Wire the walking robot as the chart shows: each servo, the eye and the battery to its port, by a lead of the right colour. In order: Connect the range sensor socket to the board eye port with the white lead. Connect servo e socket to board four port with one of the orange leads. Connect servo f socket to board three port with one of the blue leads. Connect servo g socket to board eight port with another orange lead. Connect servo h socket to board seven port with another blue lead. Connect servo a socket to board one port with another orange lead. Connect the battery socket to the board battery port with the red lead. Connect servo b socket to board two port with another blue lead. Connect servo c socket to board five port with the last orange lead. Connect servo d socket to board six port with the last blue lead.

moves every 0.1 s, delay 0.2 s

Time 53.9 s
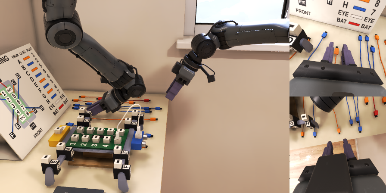C523 R520602491451587506512500599034e604529431 L442622495414550502503501600027e442531446

L500504500
hold
hold
hold
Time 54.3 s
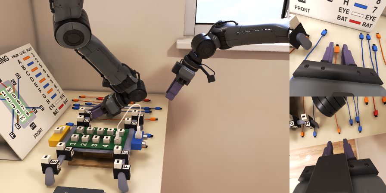C523 R520602491451587506512500599034e604529431 L442624495412548502503500600027e448531448

L501500500500500500473
hold
L500500500
hold
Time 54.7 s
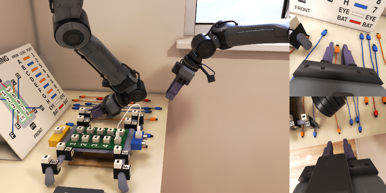C523 R520602491451587506512500599034e604529431 L442624495412548502503501600027e448531448

hold
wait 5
Le504498505
hold
Le508497508
